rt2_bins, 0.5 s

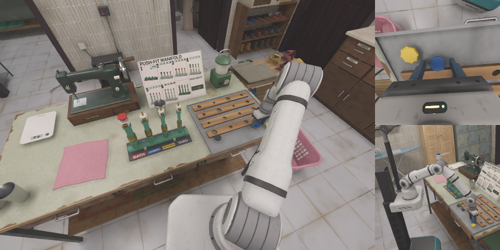R 624 -269 27, -1 1 -100, -37 93 1, 62. Camera -1 151 805, 62 1 -78, 1 -100 0

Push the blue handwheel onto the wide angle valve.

0 128 128 128 128 128 128 193
